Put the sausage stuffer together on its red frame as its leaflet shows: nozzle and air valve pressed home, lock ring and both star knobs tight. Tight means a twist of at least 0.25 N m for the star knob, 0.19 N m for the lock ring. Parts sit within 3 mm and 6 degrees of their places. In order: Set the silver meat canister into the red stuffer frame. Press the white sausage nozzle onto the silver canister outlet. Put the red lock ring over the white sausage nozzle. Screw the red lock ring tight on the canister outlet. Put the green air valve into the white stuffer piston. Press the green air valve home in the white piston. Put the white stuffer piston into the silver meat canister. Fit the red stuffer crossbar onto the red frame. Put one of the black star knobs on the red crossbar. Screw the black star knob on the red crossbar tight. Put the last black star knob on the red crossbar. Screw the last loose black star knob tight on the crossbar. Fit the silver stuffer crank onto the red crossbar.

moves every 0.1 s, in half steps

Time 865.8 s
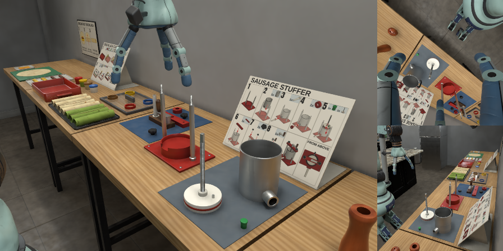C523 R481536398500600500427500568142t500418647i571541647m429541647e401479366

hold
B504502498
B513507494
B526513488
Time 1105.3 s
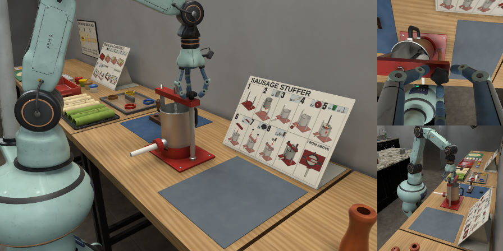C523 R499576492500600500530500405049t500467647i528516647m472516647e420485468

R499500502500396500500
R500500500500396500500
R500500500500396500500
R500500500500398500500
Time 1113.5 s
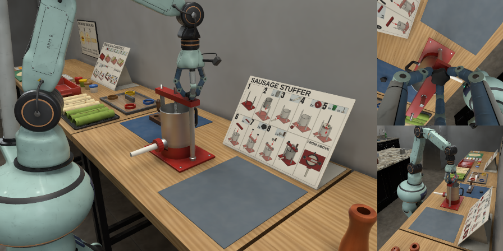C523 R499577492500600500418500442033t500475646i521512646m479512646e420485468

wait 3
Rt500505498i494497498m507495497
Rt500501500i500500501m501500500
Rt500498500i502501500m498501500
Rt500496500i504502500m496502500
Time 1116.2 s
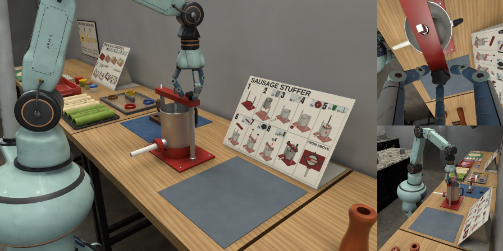C523 R499576491500600500600500492049t500468646i528516646m472516646e420485468

R500500500500396500500
R500500500500396500500
R500500500500396500500
R500500500500396500500
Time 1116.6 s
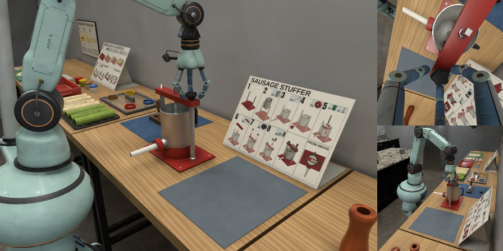C523 R499576491500600501577500564049t500468646i528516646m472516646e420485468

R499500502500394500500
R499500502500396500500
R500500500498396499500
R499500498498394499500
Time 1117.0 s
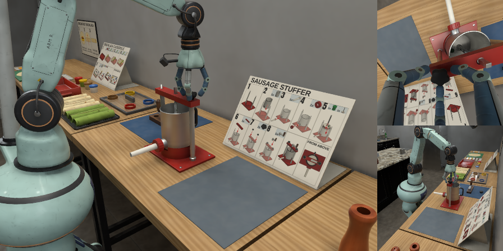C523 R499576492500600500518500598049t500468646i528516646m472516646e420485468

R498500499500396500500
R500500500500396500500
R502500501500396500500
R502500501500396500500
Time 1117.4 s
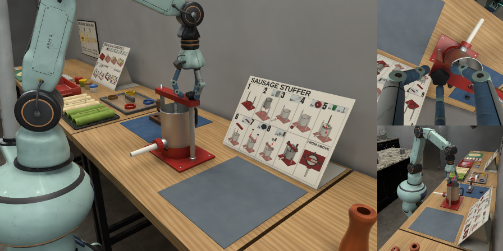C523 R499576491500600500435500576049t500468646i528516646m472516646e420485468

R500500500500396500500
R499498498500396500500
R498498499500412500500
R500498500500440500500
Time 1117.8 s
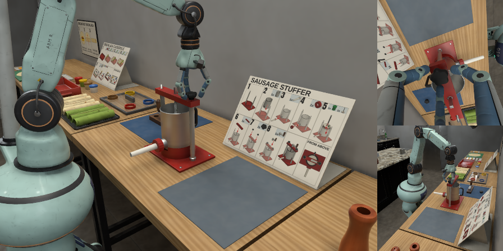C523 R498576491500600500401500513049t500468646i528516646m472516646e420485468

R500500500500468500500
hold
R500500500500498500500
hold
Rt500505500i492495500m509495500
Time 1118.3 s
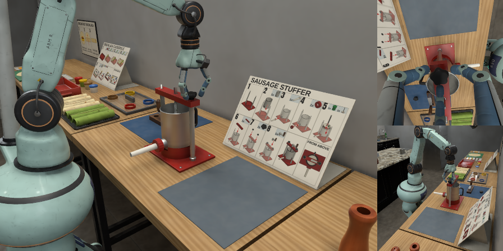C523 R498576491500600500400500498049t500468646i528516646m472516646e420485468

hold
Rt500505500i496498500m504498500
Rt500505500i496498500m501500500
Rt500505500
Rt500502499i496498499m506497498
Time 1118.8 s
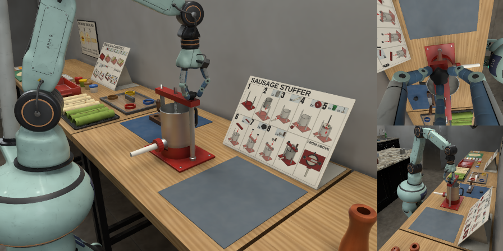C523 R499576491500600500400500498035t500474647i521512647m477513647e420485468

Rt500507497i490494495m513493495
Rt500511495i484491492m518489492
Rt500510496i487492494m515491493
Rt500508497i490495496m511493495
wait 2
R500500500500514500500
R500500500500530500500
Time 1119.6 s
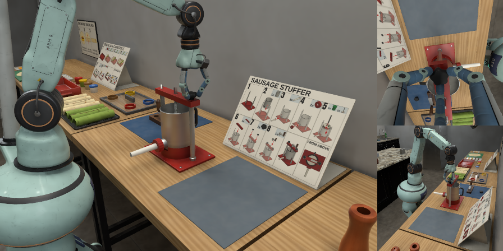C523 R498576491500600500400500502033t500474646i520511646m479512646e420485468

R500500500500548500500
R500500500500564500500
R502500501500572500500
R502498501500572500500
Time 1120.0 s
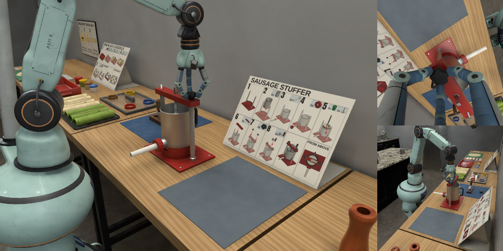C523 R498576492500600500408500539033t500474646i520511646m479513646e420485468

R500498500500572500500
R500498500500574500500i489495495m511491495
R501500498500574500500
R501500498500574500500m510491495
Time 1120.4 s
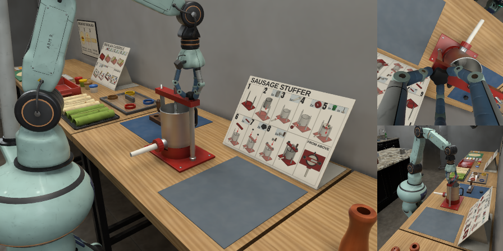C523 R498576492500600500441500581033t500475646i521511646m479513646e420485468

R501498498500574500500t500508497i488495495m511491495
R501498498500572500500t500510496i486494494m513490493
R500498500500572500500t500511495i485493493m515489492
R500498500500572500500i484492492
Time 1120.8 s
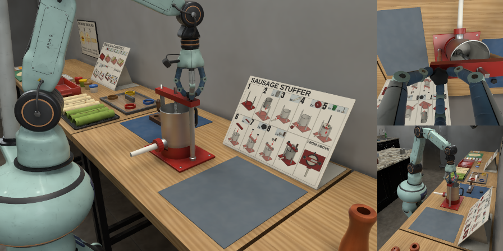C523 R499576492500600500499500600032t500475646i520512646m479512646e420485468

R500498500500574500500t500509496i487494494m513490493
R501498498500574500500t500507498i489495496m511491495
R501498498500572500500
R499498498500572500500t500508497i488495495
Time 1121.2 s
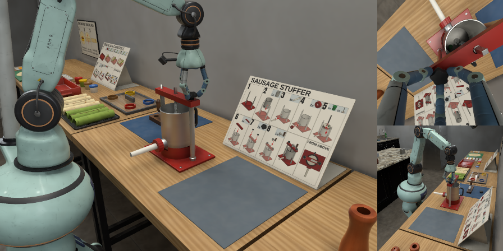C523 R499576492500600500552500586033t500474646i520512646m479512647e420485468

R499498498499572502500t500510496i486494494m513490493
R501498498499572502500t500511496i485493493m515489492
R501498498500574500500t500511495i484492492m516488491
R499498498500574500500
